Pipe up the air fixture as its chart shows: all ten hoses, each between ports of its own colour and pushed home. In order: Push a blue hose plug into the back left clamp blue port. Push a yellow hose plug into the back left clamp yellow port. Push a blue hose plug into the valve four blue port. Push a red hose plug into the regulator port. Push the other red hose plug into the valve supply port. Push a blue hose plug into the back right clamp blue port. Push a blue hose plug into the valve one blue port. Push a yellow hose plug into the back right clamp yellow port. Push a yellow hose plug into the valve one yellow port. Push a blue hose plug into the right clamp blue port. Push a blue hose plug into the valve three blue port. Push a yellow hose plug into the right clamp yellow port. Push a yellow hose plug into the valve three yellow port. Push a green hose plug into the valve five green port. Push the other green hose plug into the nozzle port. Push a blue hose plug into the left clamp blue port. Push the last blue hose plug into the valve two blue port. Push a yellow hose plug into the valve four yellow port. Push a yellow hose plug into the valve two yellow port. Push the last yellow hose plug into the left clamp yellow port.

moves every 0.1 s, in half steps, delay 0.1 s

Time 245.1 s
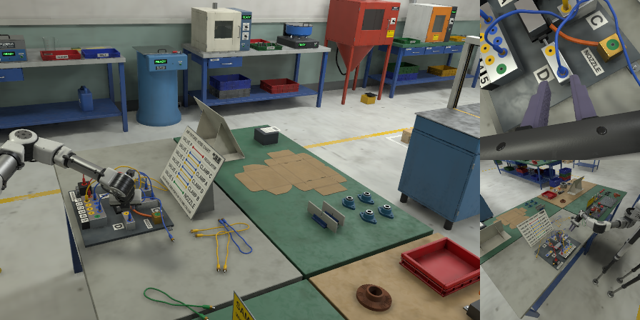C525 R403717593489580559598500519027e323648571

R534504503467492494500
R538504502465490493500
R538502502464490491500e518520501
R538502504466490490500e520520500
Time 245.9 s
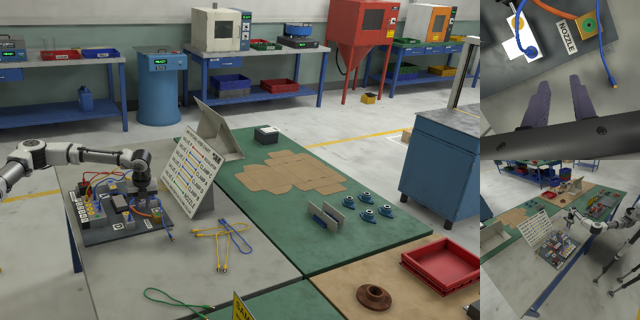C525 R418718594496599513595500532027e332658571

R540500498467488488500
R539504499466488486500
R539506501466488486500
R541510500466488486500
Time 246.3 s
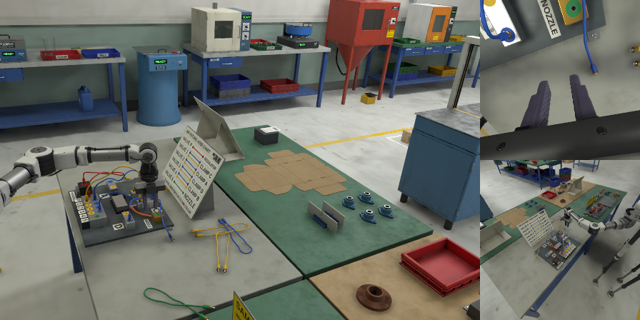C525 R425719594504600492592500539027e338664571

R541512500468488485500e536526492
R541514500470488484500
R541516500470488484500
R542526498469486483500
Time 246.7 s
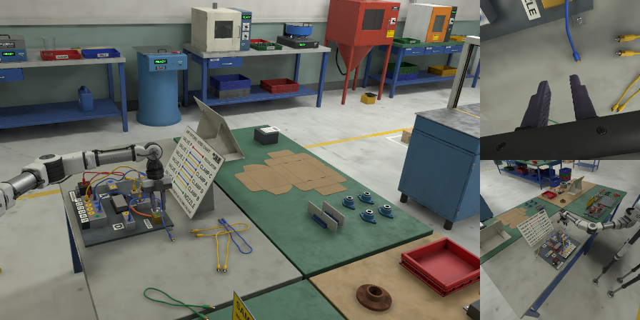C525 R434721594515594471588500547027e346670569

R544534497471488482500
R539560490479490487500
R532580484488494492500
R520578485
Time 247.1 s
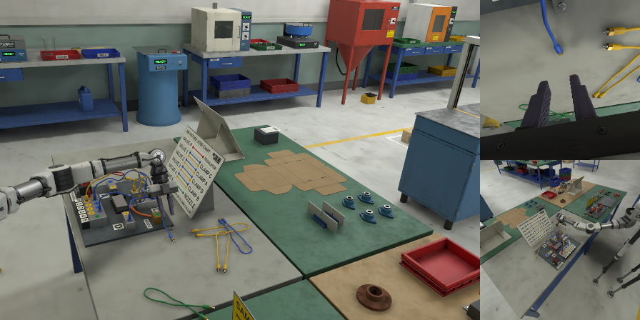C525 R443733592528585456585500553027e353679565

R508560488e507524491
R501532493e499508498
hold
hold
